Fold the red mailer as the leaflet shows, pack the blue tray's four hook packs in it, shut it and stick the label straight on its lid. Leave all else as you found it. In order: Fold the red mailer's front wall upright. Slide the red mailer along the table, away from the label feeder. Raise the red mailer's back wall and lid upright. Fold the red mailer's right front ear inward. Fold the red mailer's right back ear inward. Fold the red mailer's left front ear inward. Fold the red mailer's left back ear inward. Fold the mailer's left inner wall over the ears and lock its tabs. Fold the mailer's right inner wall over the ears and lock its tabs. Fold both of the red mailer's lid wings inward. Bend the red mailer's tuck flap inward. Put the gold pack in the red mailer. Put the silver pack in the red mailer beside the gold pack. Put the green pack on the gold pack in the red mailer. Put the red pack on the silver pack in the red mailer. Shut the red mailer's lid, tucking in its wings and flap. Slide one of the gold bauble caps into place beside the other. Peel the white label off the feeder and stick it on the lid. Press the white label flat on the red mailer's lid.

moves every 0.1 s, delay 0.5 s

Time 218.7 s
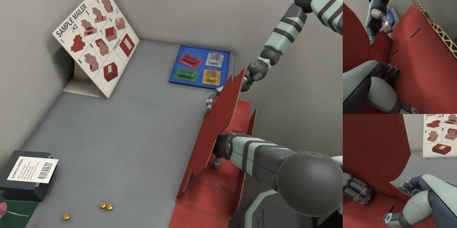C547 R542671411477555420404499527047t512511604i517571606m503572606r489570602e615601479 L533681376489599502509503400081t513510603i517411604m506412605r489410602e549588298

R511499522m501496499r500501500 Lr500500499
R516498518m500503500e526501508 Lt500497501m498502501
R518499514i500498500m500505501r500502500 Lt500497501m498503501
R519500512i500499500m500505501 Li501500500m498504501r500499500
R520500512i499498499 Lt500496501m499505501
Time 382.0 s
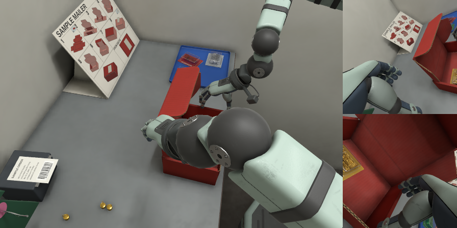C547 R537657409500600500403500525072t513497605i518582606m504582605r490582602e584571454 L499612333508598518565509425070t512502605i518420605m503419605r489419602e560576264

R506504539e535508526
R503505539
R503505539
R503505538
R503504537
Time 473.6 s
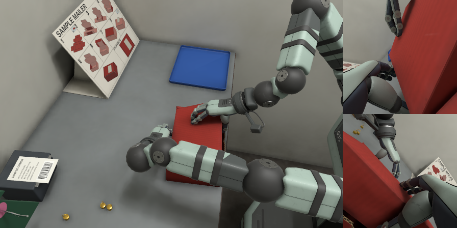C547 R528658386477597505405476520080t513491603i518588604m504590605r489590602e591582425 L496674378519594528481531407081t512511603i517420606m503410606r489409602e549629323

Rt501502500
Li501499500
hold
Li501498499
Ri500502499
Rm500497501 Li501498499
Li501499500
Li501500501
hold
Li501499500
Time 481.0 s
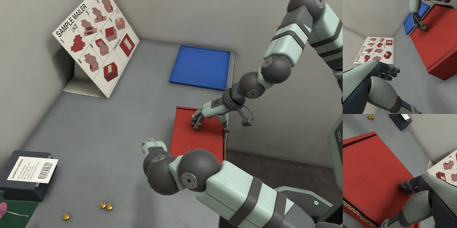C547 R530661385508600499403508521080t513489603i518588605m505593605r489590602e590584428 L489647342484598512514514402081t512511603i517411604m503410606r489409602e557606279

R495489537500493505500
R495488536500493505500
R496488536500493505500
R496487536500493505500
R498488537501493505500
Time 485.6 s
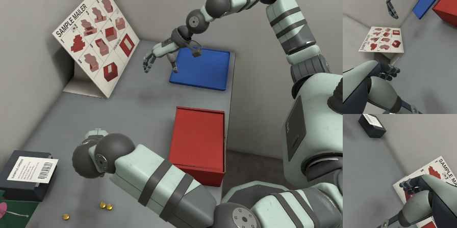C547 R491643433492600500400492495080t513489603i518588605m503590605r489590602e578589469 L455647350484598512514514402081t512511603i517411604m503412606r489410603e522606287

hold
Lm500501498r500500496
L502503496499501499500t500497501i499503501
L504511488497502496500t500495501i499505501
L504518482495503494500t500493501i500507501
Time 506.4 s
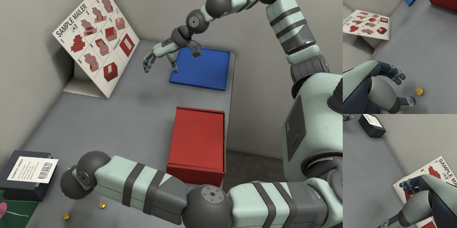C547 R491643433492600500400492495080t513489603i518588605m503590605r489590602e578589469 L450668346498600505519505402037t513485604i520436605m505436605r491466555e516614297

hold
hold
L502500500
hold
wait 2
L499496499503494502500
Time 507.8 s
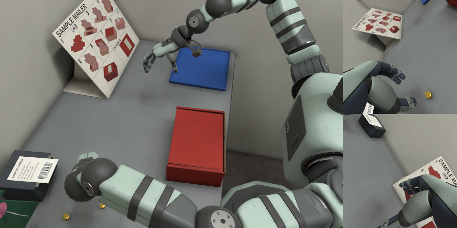C547 R491643433492600500400492495080t513489603i518588605m503590605r489590602e578589469 L448663346492599514533516407039t513486604i520435605m505434605r491466555e519618287

L495490501509488505500i500500501m500501500
L494490501509488505500t500500501i499500500
L493490501508487504500i500501500m500501500
L493491500508487505500t500499500
L493496500506488507500
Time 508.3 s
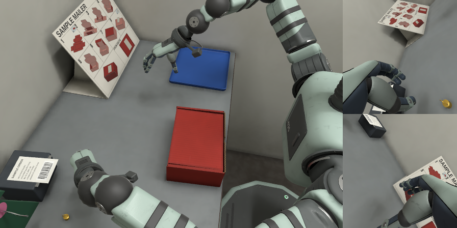C547 R491643433492600500400492495080t513489603i518588605m503590605r489590602e578588470 L444658347479594525552533421035t513484604i520437605m505436605r491466555e523624276

L493503500505488507500i500501500m500501500
L494505501504489508500
L495505501504489508500t500499500
L495505501504488508500t500496500i500502500m500501500
L494505501504488508500t500499500i500501500e498516503
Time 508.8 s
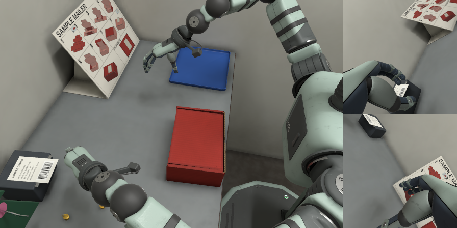C547 R491643433492600500400492495080t513489603i518588605m503590605r489590602e578588470 L439654347463587532564549441034t513484605i520437605m505437605r491466555e526629271

L493505502503489508500t500497500i500502500m500502500
L493504502503489508500t500501500i500501500m500501500
L493503502504489509500
L493505502504488509500t500501500
L493505502503488508500
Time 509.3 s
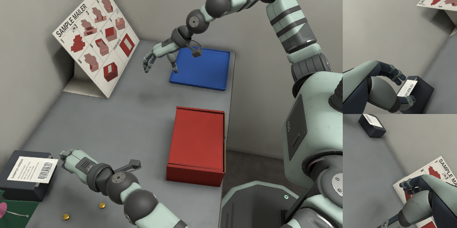C547 R491643433492600500400492495080t513489603i518588605m503590605r489590602e578589469 L435657347445578528567562460031t513482604i520439605m505438605r491466555e526635270

L493505502504489508500t500499500i500501500m500501500
L493505501504489508500t500496500i500502500
L493504501503489507500t500499500i500501500
L496502501502493505500t500496500i500502500m500501500
Lt500501500i500499500
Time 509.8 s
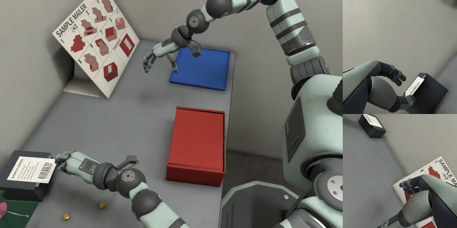C547 R491643433492600500400492495080t513489603i518588605m503590605r489590602e578590469 L430659348428567519564574479030t513482604i520440605m505439605r491466555e524642275

hold
hold
hold
Lm500499500
L500498500
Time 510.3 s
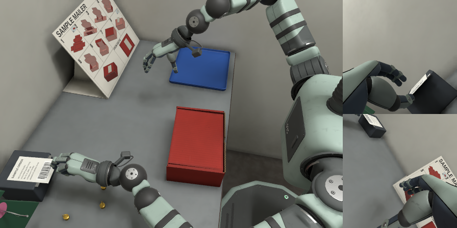C547 R491643434492600500400492495080t513489603i518588605m503590605r489590602e578590469 L427661348420559512558581491026t513479604i520442605m505441605r491466555e521646281

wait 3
L498503501500500501500i500501500m500501500
L495508501500500503500t500499500
L493510501501500504500t500497500
L492509501501500504500t501492498i500503499m500503499r500500498
L492505501t500500501i500501500m500501500r500501500
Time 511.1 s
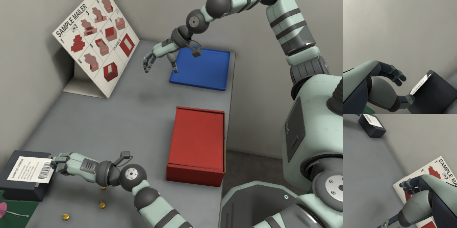C547 R491643433492600500400492495080t513489603i518588605m503590605r489590602e578590469 L426660348420559512558581491028t513481604i520440605m505440605r491466555e521646281

L493502500t500502500i500499500
L493500500i500499501m500499501r500500501
L492500500
L491500500t500501500
L493500500
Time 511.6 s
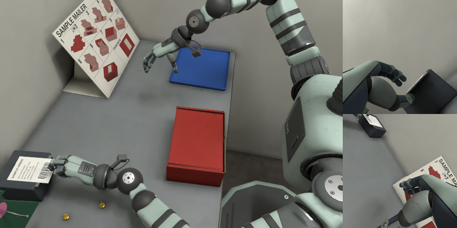C547 R491643433492600500400492495080t513489603i518588605m503590605r489590602e578590469 L423665349417554512554584492022t513477604i520442605m505442604r491466555e519648286

L497499500
hold
L501499500
hold
Lt500498500i500502500m500502500
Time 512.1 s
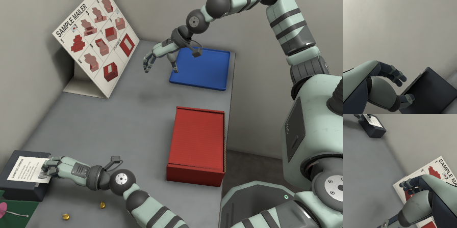C547 R491643433492600500400492495080t513489603i518588605m503590605r489590602e578590469 L418665349417554512554584492026t513480604i520441606m505441605r491466555e518648289

L499499499m500501500
L497499500t500494499i500505499m500503499r500500499
Lt500498500i500504500m500503500r501500500
Lt500498500i500501500m500502500r501500500
Lt500497500i500502500m500501500r501500500
Lt500501500i500501500m500501500r499500500
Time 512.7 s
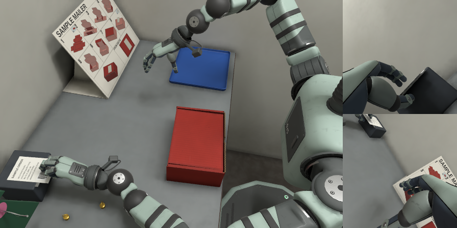C547 R491643433492600500400492495080t513489603i518588605m503590605r489590602e578590469 L417665349417554512554584492024t513479604i520443606m505442605r491466555e518648289

Lt500500501m501500500r499500500
Lt500497499i500503499m500503499
Lt500499500i500500499m500501500
Lt500498500i500501500
Lt500495499i500502500m500502500r500500499
Lt500499500i500502500m500502500r500500501
Lt500499500i500499500m500501500
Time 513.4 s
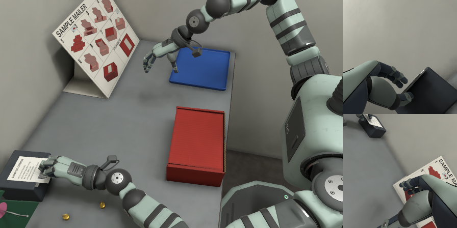C547 R491643433492600500400492495080t513489603i518588605m503590605r489590602e578590469 L416665350417554512554584492015t513474604i520448605m505446605r491466555e518648290

Lt500496499i500501499m500502499r500500499
Lt500499500i500501500m500502500r501500500
Lt500499500i500501500m500501500
Lt500495499i500502500m500502500r500500499
Lt500502501i500499501m500500501r499500500
Lt500500501m500501500
Lt500496499i500502499m500503499r500500499
Lt501490497i499506498m500506498r500500497
Lt500501500i500501500m500500501r500500501
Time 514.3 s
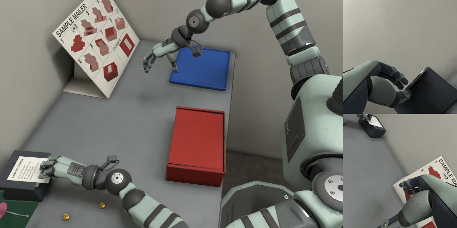C547 R491643433492600500400492495080t513489603i518588605m503590605r489590602e578590469 L416665350417554512554584492009t513471604i520450605m505449605r492466555e518648290

Lt500499500i500501500m500499500r500500501
Lt500495499i500502500m500502499r500499500
Lt501489496i499505498m500505497r500500497
Lm500504498
Lt501491497m499504499r500500498
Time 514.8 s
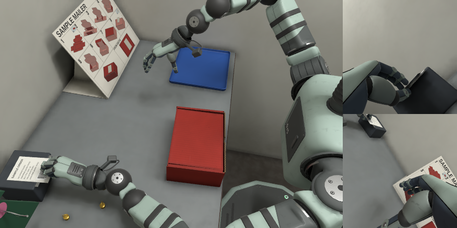C547 R491643433492600500400492495080t513489603i518588605m503590605r489590602e578590469 L416665350417554512554584492001t513466603i520453604m505452604r491466553e518648290

Lm499504499r500500498
Lr500500498
Lr500500498
Lm500505498r500499498
hold
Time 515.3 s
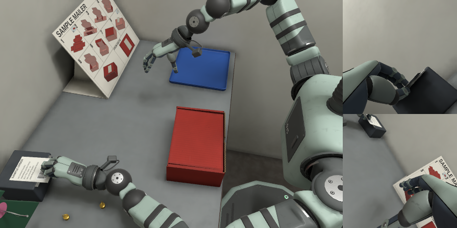C547 R491643433492600500400492495080t513489603i518588605m503590605r489590602e578590469 L416665350417554512553584492000t513465603i519453604m506452604r491466552e518648290

L501499499
L501497499r500499498
L501496500500500501500
L501495500
L501494500500500501500
L501492499501500503500
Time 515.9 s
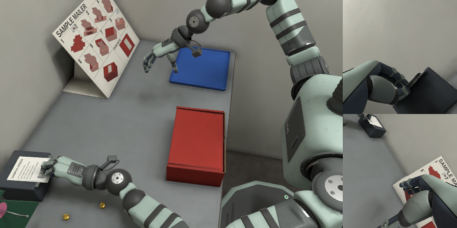C547 R491643433492600500400492495080t513489603i518588605m503590605r489590602e578590469 L416665350417554512553584492000t513465603i519454604m505453604r491465549e518648290

L501492499501500505500
L501492500500500505500
L502491500500500506500
L502489499501500507500
L503488498501500507500e500505504
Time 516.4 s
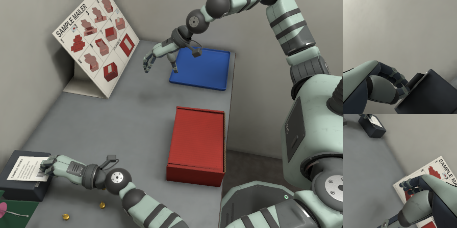C547 R491643433492600500400492495080t513489603i518588605m503590605r489590602e578590469 L416663349416552512552585492000t513464603i519454604m505453604r491464547e518648290

L503487499501500507500
L504488500501500506500t500494497i500504499
L504488500501499504500
L504488500501500503500
L504489500
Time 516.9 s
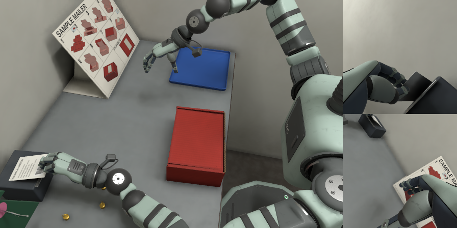C547 R491643433492600500400492495080t513489603i518588605m503590605r489590602e578589469 L416658349410542513542591493000t513463603i519454604m505454604r491464547e517648291

L505490499500500501500
L504493499
L502497500
hold
hold
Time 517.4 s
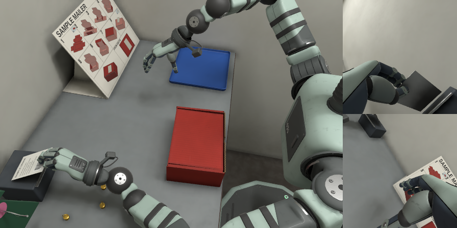C547 R491643433492600500400492495080t513489603i518588605m503590605r489590602e578589469 L417651349407534514534594495000t513463602i520454604m505454604r491464547e517648291

L509484503500501499500
L516468506500502498500
L519462508500503498500e503483485
L517468508499503498500
L510481505t499495498m500504498
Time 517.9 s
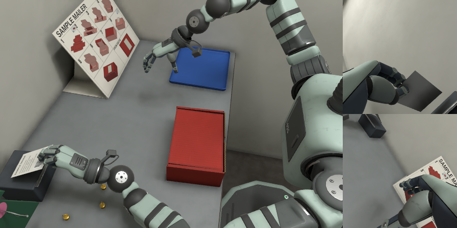C547 R491643433492600500400492495080t513489603i518588605m503590605r489590602e578589469 L418649349407534514534594495000t513463602i520454604m505454604r491464547e517647290

hold
L501499500
hold
B499500500
B493500500
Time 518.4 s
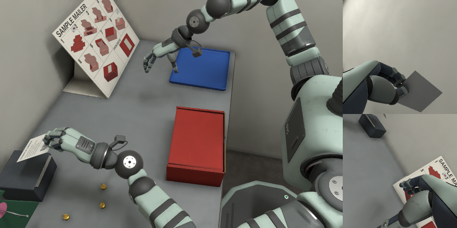C547 R491642433492600500400492495080t513489603i518588605m503590605r489590602e579590469 L426634353409537517537593493000t513463602i520454604m505454604r491464547e519639284

B483500500
B470500500
B458500500
B449500500
B442500500
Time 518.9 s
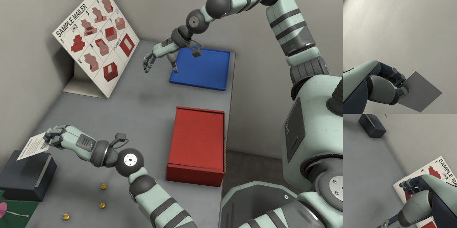C547 R491643433492600500400492495080t513489603i518588605m503590605r489590602e580590469 L426635353409538517537593493000t513463602i520454604m505454604r491464547e520639283

B438500500
B437500500
B438500500
B441500500
B447500500
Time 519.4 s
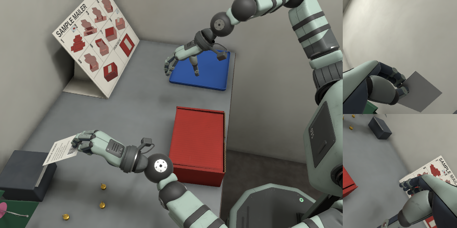C547 R515642428492600500400492495080t513489603i518588605m503590605r489590602e603590464 L450634347409537517536593493000t513463602i520454604m505454604r491464547e543639278

B455500500
B466500501
L499501501 B478500501
Lt501495499 B491500500
hold
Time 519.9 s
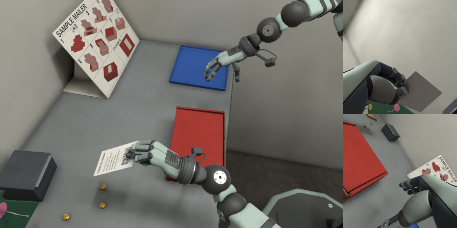C547 R547642421492600500400492495080t513489603i518588605m503590605r489590602e634590457 L482634340409537517536593493000t513463602i520454604m505454604r491464547e574639272

hold
hold
Lt500494498i499504499m499505498
hold
hold
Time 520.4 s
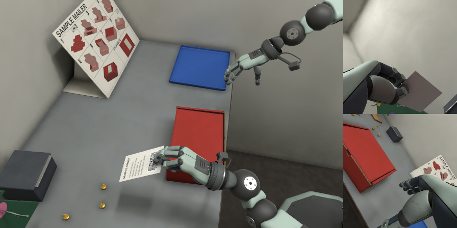C547 R557643419492600500400492495080t513489603i518588605m503590605r489590602e644590454 L491635338409537517537593493000t513464603i520455604m505455604r491464547e584639270

hold
Lt500493497i499505498
hold
L503499501
L510500507500501500500
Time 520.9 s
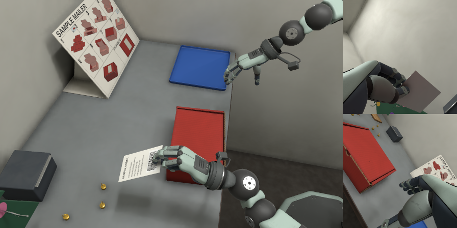C547 R557642419492600500400492495080t513489603i518588605m503590605r489590602e644590454 L491634338409537517537593493000t513464603i520455605m505455604r491464547e584639269

L520502515
L526503521500502501500
L528504523500502501500
L529503522501502501500
L529502521e496505511
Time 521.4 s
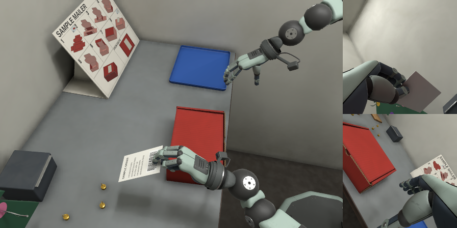C547 R557643419492600500400492495080t513489603i518588605m503590605r489590602e644590454 L493635340409537517537593493000t513464603i520455604m505455604r491464547e584639269

Re498501499 L527502521500502500500
L525502521500502500500e495504516
L525500521501502501500
L525504522500502501500
L522505525
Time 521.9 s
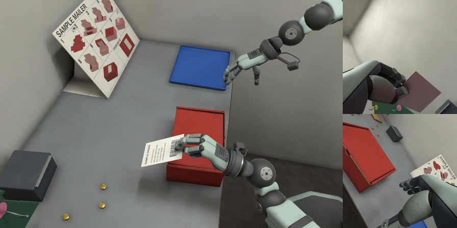C547 R557643419492600500400492495080t513489603i518588605m503590605r489590602e644591454 L508636351409536521535593492000t513464603i520455604m505455604r491464547e583639273

L518509528e494510535
L516512530
L516512530e499519537
L517511530500500500500e505532534
L517510528e510541531
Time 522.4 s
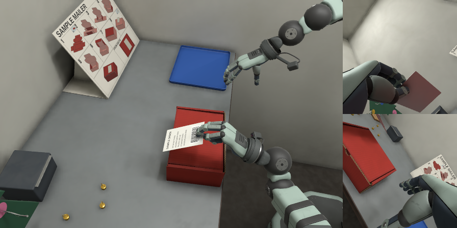C547 R557643419492600500400492495080t513489603i518588605m503590605r489590602e644590454 L521638364410535524534594491000t513464603i520455604m505455604r491464547e580641285

L511510518e510533521
L504510510
L502507506e505512506
L502507504
L502505502
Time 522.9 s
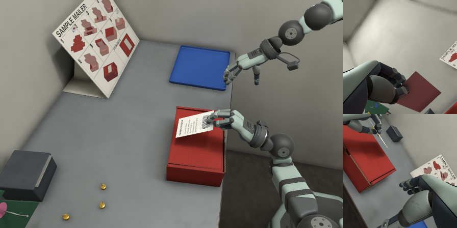C547 R557642419492600500400492495080t513489603i518588605m503590605r489590602e644590454 L529645380410536524535593491000t513464603i520455604m505455604r491464547e581654304

L501501501
hold
hold
hold
hold
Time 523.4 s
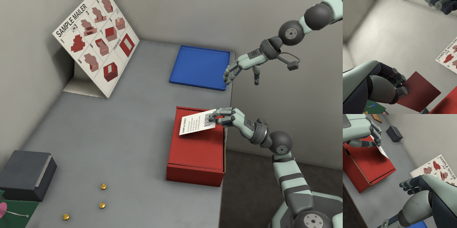C547 R557643419492600500400492495080t513489603i518588605m503590605r489590602e644590454 L530649384410536524534593491000t513464603i520455604m505455604r491464547e583661308

L501499498
L501499497e501504498
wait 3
L499499499500499497500
L497498499500499493500
L496497499501499492500
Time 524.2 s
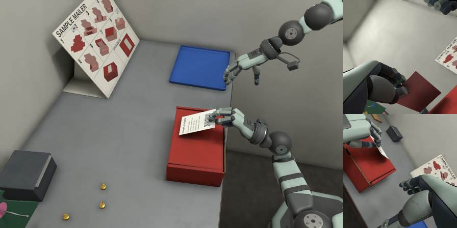C547 R557643419492600499400492495080t513489603i518588605m503590605r489590602e644590454 L530649384410536524534593491000t513464603i520455604m505455604r491464547e584662307

L497497498501499493500
L499499498500500495500
L500501499500500498500
L501502499
L502503499
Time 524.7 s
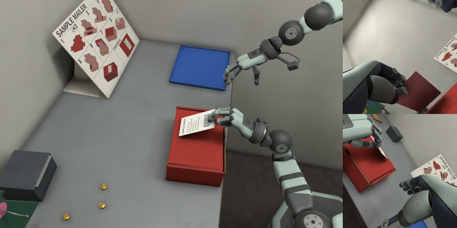C547 R557643419492600499400492495080t513489603i518588605m503590605r489590602e644590454 L529649384412541523540591491000t513464603i520455604m504455604r491464547e583661307

L503504498499500500500
L504506498
L505507498499500500500
L505507499499500499500
L505507499499500499500
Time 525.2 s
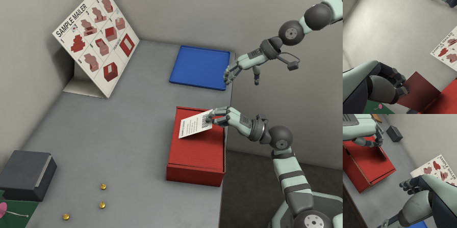C547 R557643419492600499400492495080t513489603i518588605m503590605r489590602e644590454 L528650384414546523546589492000t513464603i520455604m504455604r491464547e583660307

L505507499
L504506499498500500500
L503505498
L502505498499500499500
L502505499
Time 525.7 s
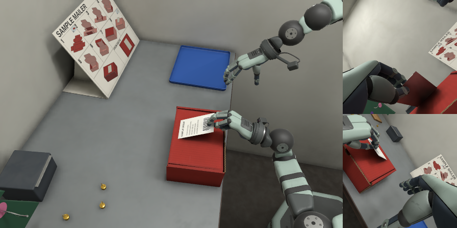C547 R557643419492600499400492495080t513489603i518588605m503590605r489590602e644590454 L530653383415548522547588490000t513464603i520455604m504455604r491464547e584662307

L503505499499500499500
L503505499
L503506499499500500500
L503506499499500500500
hold
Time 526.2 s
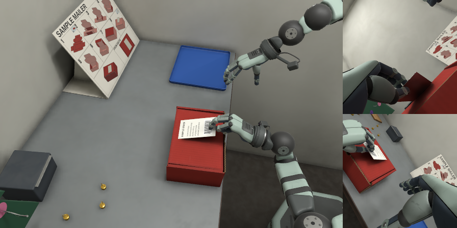C547 R557643419492600499400492495080t513489603i518588605m503590605r489590602e644590454 L531657383415549521547587488000t513465603i520455604m504456604r491464547e584663307

hold
hold
R488499494500497501500t500503501i500496501m500496500r500497500
R475498489500494502500t500506501i500493500m500492500r500493500
R468499487500493502500t500509501i500491500m500490500r500490500
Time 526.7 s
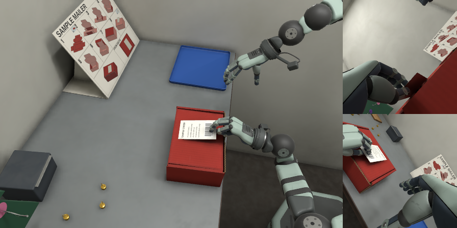C547 R557643419492600499400492495080t513489603i518588605m503590605r489590602e644590454 L532660383416550520548587487000t512465603i520455604m504456604r491464547e585664307

R467500487500493502500t500511500i500492499m500489500r500489500
R468501487500493502500t500511500i500492499m500489500r500489500
R468500487500493503500t500511500i500491500m500489500r500489500
R467499488499493503500t500511500i500490500m500488500r500489500
R469500487499494502500t500512500i500489500m500488500r500489500
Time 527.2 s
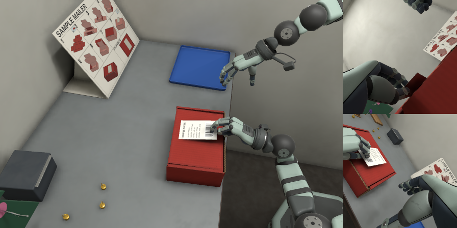C547 R549642416490600499401490489077t513493604i517582606m503585605r490585602e638591450 L532660383416550520548587487000t512465603i520455604m504456604r491464547e585664307

R473504482500494502500t500511500i500489500m500488500r500489500
R478507476500495501500t500510500i500489500m500489500r500489500
R480509472500496500500t500510500i500490500m500493500r500494500
R480510471500496501500t500510500i500495500m500495500r500494500
R479511472500495501500t500509500i500495500m500495500r500494500
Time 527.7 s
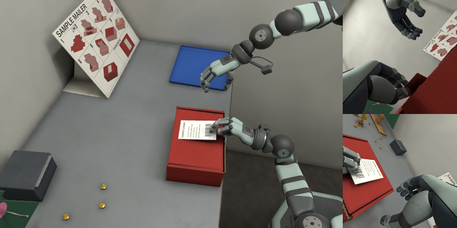C547 R531643410487599497404487477046t513510604i517568605m503568605r490568602e625594440 L532660383416550520548587487000t512465603i520456604m504456604r491464547e585664307

R479512475500495500500t500503500i500495500
R480511475500496500500t500504500m500495500r500494500
R482510476500496501500t500504500i500495500m500495500r500494500
R489512484t500505500i500495500m500495500r500494500
R497514494t500505500i500495500m500495500r500494500
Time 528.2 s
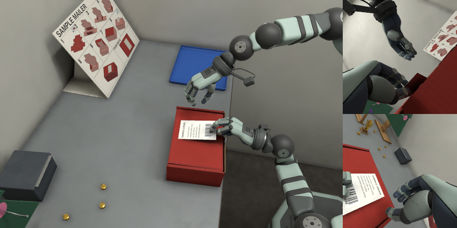C547 R518648397487599495406486468017t513525605i517554605m503555605r490556602e613600426 L532660383416550520548587487000t512465603i520456604m504456604r491464547e585664307

R500515500t500505500i500494500m500495500r500494500
R500513501t500505500i500495500m500495500
R501508500t500503499i500498499m500499500
Rt500508497i500494498m500498499
R502499500t501512496i499492497m500497499 Lt500490497m501503499
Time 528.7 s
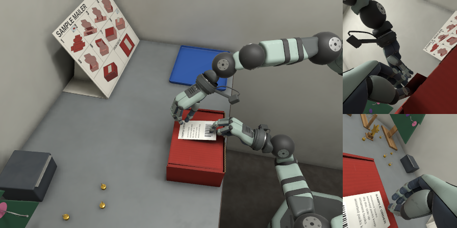C547 R508655386487599495409486461004t513531605i517547606m503548605r489547603e606608414 L532660383416550520548587487000t512465603i520456604m504456604r491464547e585664307

Rt502515495i499492497m500495499
Rt502514495m500496499
R502502500t502510497i500495498m500498499
R503504500t502507498i500497499
R503504500
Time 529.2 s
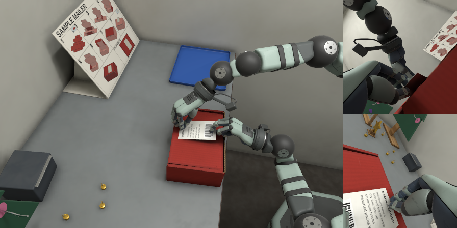C547 R508659386487599495409486462000t512535604i518542605m503543605r489542603e606610414 L532660383416550520548587487000t512465603i520456604m504456604r491464547e585664307

R502503500t502507498
R502503500i500497499
R502504500
R501504500t502506498
R501504500
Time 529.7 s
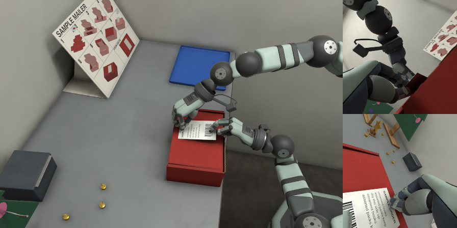C547 R508660386487599495409486462000t511536605i517541605m503542605r490542603e606610415 L532660383416550520548587487000t512465604i520455604m506455604r491464547e585664307

hold
hold
Rt502506498i499495498
hold
hold
